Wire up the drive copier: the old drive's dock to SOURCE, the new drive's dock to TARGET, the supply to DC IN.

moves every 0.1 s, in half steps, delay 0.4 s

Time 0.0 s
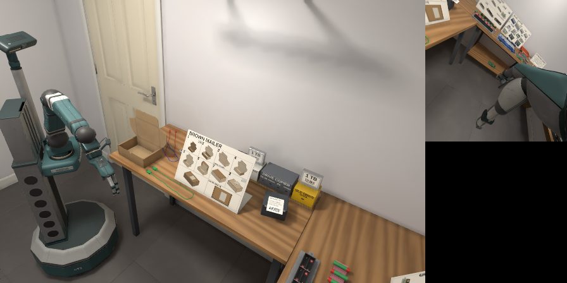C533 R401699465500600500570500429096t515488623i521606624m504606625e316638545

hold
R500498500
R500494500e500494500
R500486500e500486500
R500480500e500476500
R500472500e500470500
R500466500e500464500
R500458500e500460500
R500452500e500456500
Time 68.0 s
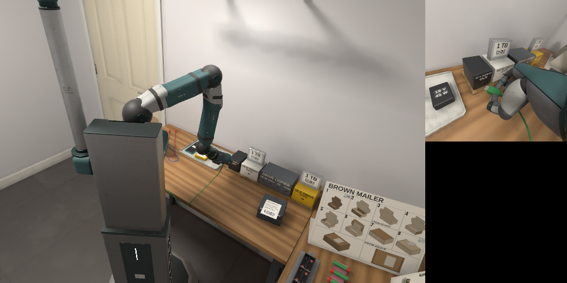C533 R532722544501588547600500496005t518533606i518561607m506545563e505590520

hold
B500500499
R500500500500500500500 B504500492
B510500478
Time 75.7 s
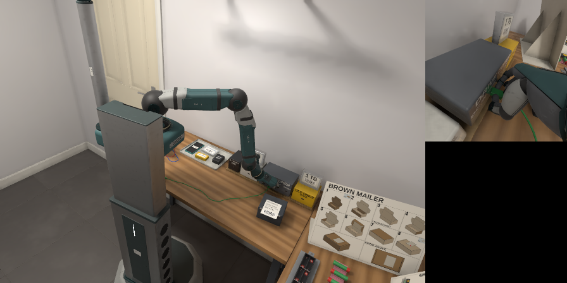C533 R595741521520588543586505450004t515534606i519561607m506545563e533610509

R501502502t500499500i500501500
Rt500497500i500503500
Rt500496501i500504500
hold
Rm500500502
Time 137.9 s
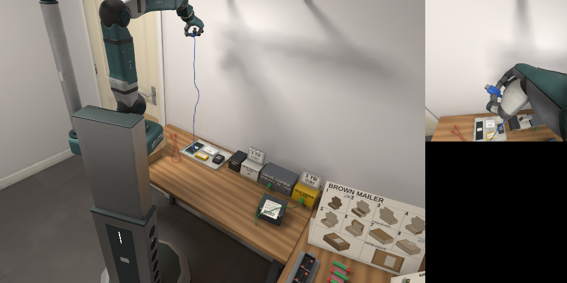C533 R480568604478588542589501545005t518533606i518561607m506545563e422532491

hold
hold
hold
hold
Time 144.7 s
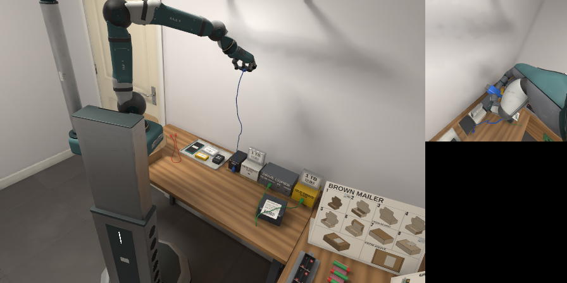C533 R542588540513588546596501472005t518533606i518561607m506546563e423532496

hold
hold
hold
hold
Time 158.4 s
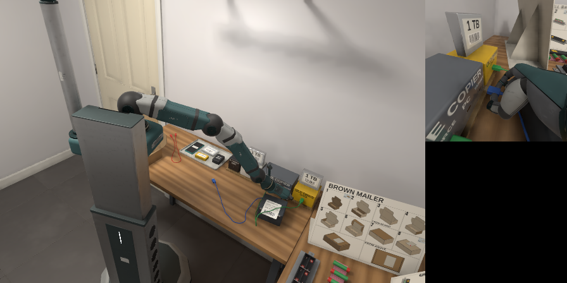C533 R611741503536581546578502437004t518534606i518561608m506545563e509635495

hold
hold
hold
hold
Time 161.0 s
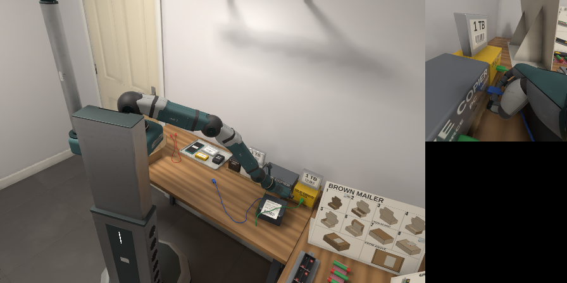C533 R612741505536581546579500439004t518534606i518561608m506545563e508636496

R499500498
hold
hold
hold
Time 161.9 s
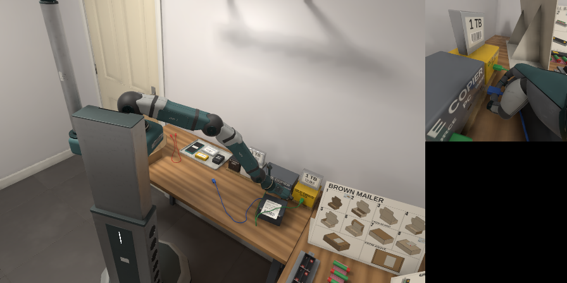C533 R611742503534582545579501439005t518534606i518561608m506545563e509635495

R504500505
R504500505
R504498505
Rt500505498i501495498
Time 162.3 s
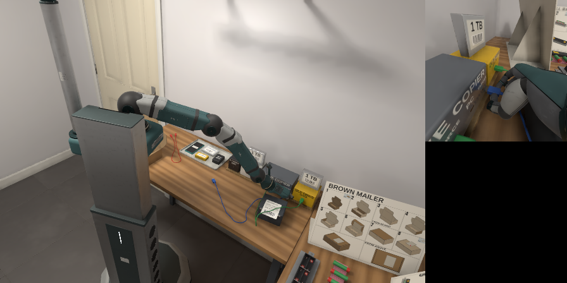C533 R612741504536581546579500438005t518534606i518561608m506545563e509636496

Rt501506498i501494497
R502500503t501507497i501493496
Rt501508497i501492496
Rt502509496i502491496
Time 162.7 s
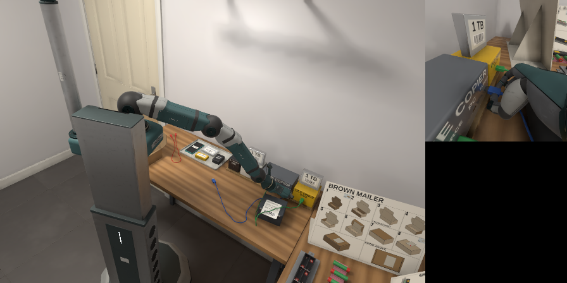C533 R612741505536581547578500438005t518534606i518561608m506545563e508637496

Rt502510495i502490495
hold
R500498500
R498498497
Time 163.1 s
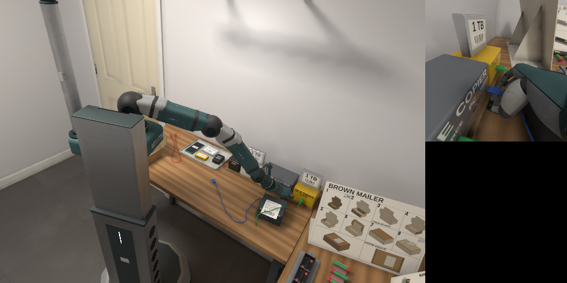C533 R612741505536581547578500438004t517534606i518561608m506545563e508637496

R494498492498500501500
R492500489t500507498i501493497
R493500490498500501500t500504499i501495498
R496500495497498500500
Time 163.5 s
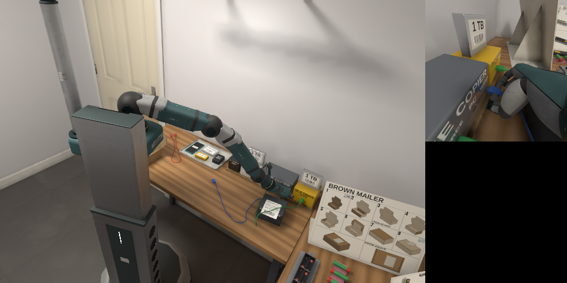C533 R612741505536581547578500438004t518534606i518561608m506545563e508637496

hold
R499500498
hold
hold
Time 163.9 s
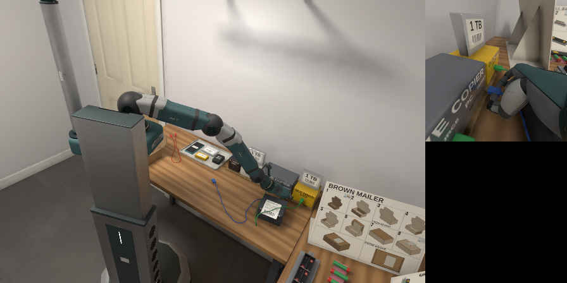C533 R611741504536581546578500438004t518534606i518561608m506545563e509635496

hold
R501498504502500499500
R503498508500500497500
R504498509500500497500
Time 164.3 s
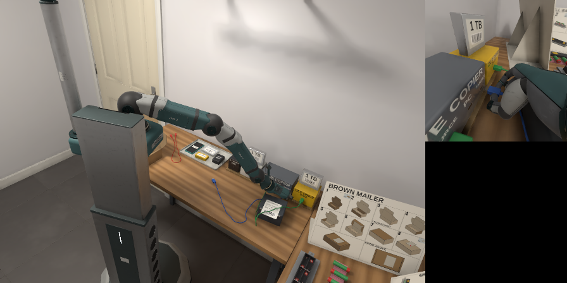C533 R611741503536582545579499439004t518534606i518561608m506545563e509635495

R505500506
R504500505
R504500505500500500500
R502500506
R502500506
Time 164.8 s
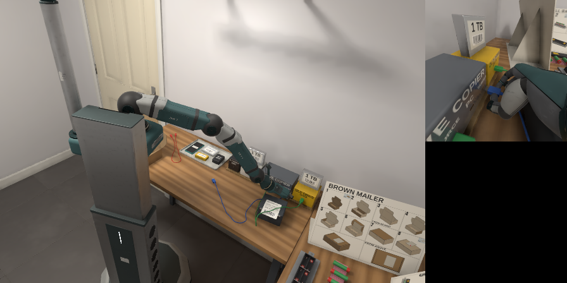C533 R611741504537581546579499439005t518534606i518561608m506545563e509635496

hold
Rt501505498
Rt501506497i501494497
Rt501507497i501493497
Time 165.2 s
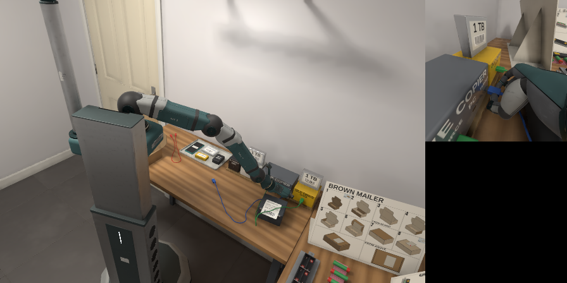C533 R612741505537581546579499439005t518534606i518561608m506545563e508636496

Rt501508496i501492496
Rt501509496i502491496
Rt501512494i502489494
R503498500496496501500t502515492i503486492
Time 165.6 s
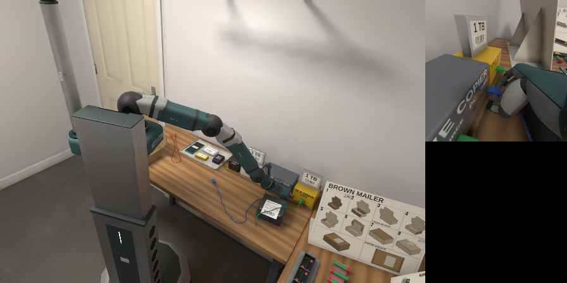C533 R612741505537581546579499439004t518534606i518561608m506545563e508636496

R504498502492492503500t502516491i503485491
R506498505492494503500
R509498509
R510498510500498500500t502516492
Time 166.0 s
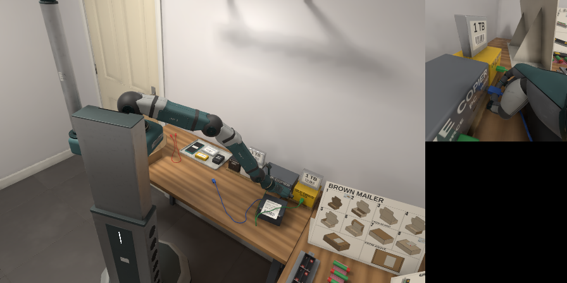C533 R612741505537581546579499439004t518534606i518561608m506545563e508636496

R511498512
R512498513
R513496515
R512496516
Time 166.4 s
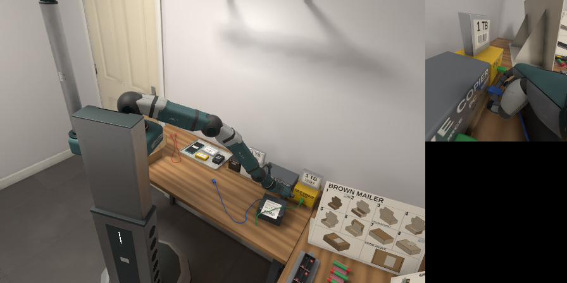C533 R612741505534583544581498441004t517534606i519561608m506545563e508637497

R512494516499498498500
R507494510
R502496503
hold
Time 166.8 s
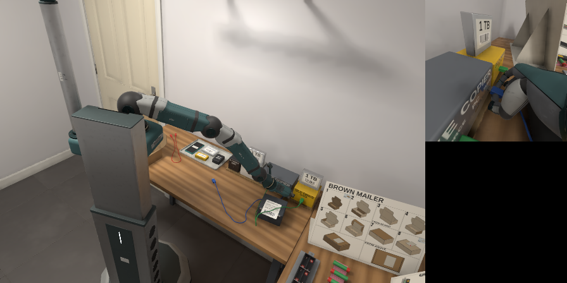C533 R613742507534583545581499442004t516534606i519561607m506545563e508638497

R502496499
hold
hold
R503498500
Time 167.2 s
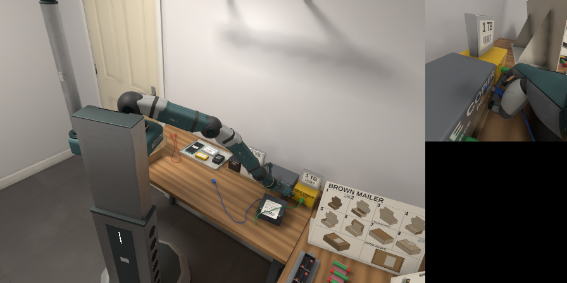C533 R614741508534583545582498442003t516535605i520561607m506545563e508639498

Rt505515492
hold
hold
Rt503511494i501488494
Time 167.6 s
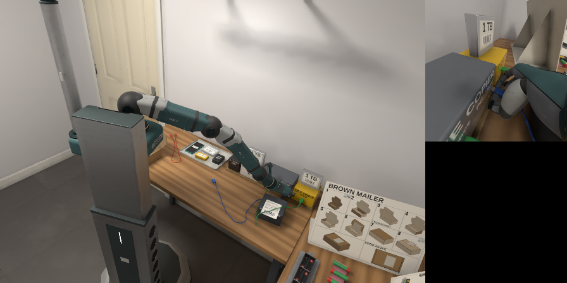C533 R614741508534583545582498442003t516535606i520561607m506545563e508639498

Rt501504498i500496498
Rt499499500i500501500
Rt499497500i500503500
Rt500496501i500504500
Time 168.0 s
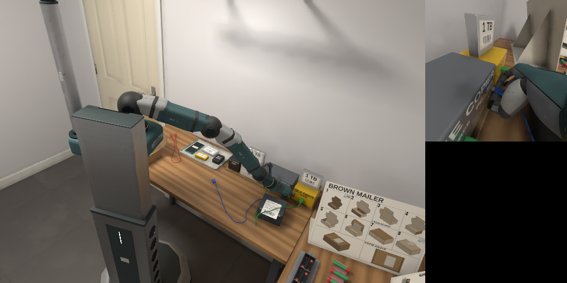C533 R614741508534583545582498442003t518535605i520561607m506545563e508639498

hold
Rt500498500
Rm500500501
Rt500499500i499500500m500499505
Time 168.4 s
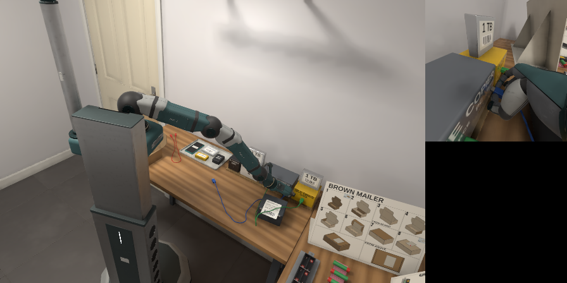C533 R614741508534583545582498442006t517533606i519563608m506545563e508639498

R498500497m500499506
R496496495t501499500i499500500m500500506
R496484495t501499500i499500500m500500506
R495472496m500499505
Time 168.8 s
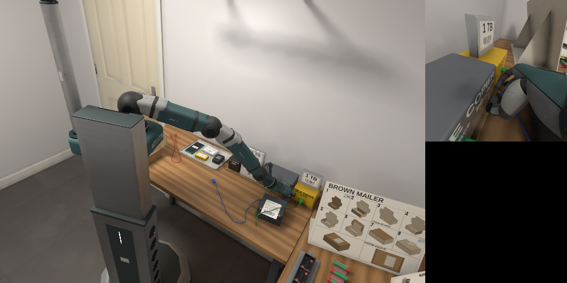C533 R614741508534583545582498442010t517530606i519566608m506545563e508639498

R490462490500502500500m500499504
R484460482501504502500
R480460472501504502500
R477462468500504500500
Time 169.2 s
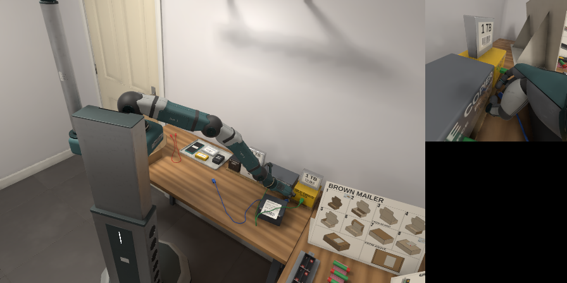C533 R614740507534583544582498442011t517529606i518566608m506544570e508637497

R479470471500504500500
R483478480
R491490491
R498496497500500500500
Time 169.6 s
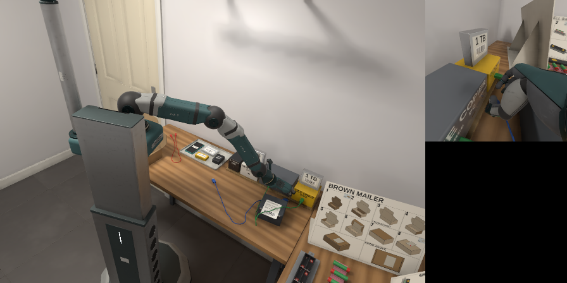C533 R611733504535583544580498441011t518528606i518566607m506543574e510624496

R499500498
hold
hold
hold
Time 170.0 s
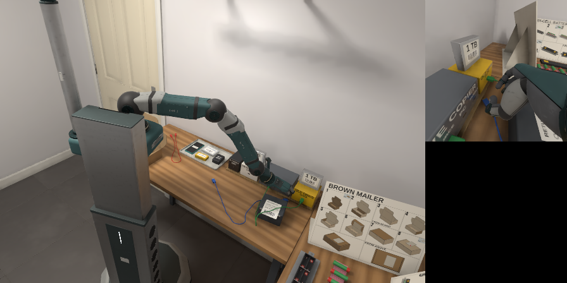C533 R608727499536583543579497439011t518528606i518566607m506543574e511616493

R489500498492494506500t499497500i499503500
R478500496484486512500t499495500i499505500
R472500495479482515500
R470502497480480517500t500496500i500504500
R472500498480480517500t500497500i500503500
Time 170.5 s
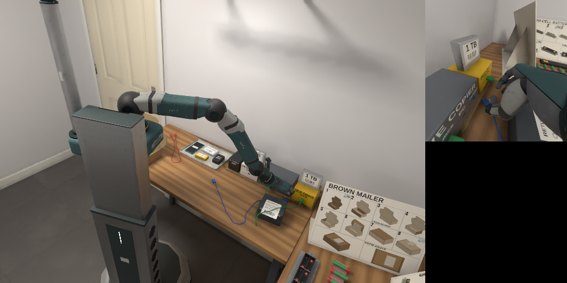C533 R607727499536583543579497439011t518528606i518566608m506543574e511616493

R473502497482480516500
R482500498489486508500
hold
hold
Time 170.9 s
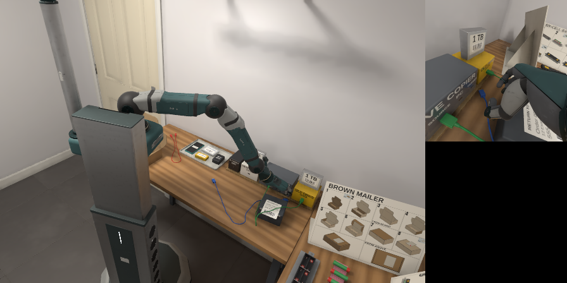C533 R601728497522591534586498450020t517523606i517571608m506543574e510612493

hold
B504500497
B515500488
B530499477
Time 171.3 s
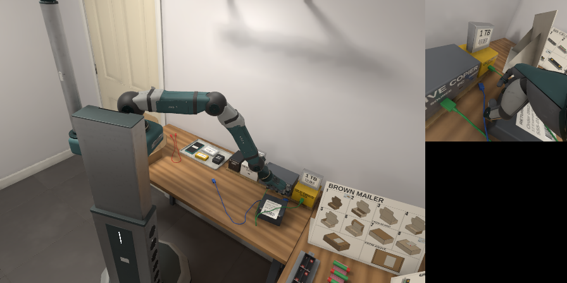C533 R598728497515595529590499457022t517521606i517573608m506543574e510609493

R502502503 B544499471
R502502503 B554499466
B560499461
B559499458
